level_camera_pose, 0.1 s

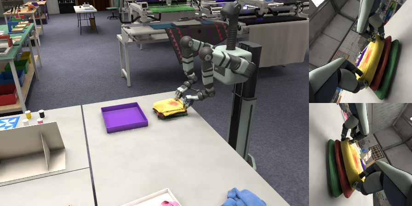R 146 829 1763, -49 86 -16, -51 -43 -75, 0, tips 14 28 104, 14 45 106, 5 36 57, -8 35 50. L 190 828 1642, -50 86 -13, 86 47 -19, 1, tips 10 -26 104, 14 -43 105, 5 -36 56, -8 -35 50. Base. Camera 893, -1 44 90, 100 3 0
R536707691451586484449457425000t500500500i500500500m500500500r500500500 L547707661450586487586547481001t500500500i500500500m500500500r500500500 B500500500

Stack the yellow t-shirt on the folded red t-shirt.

R536707691451586484449457425002t499501501i500505500m500500505r500499505 L547707661450586487586547481002t503497500i499491500m500500505r500500505
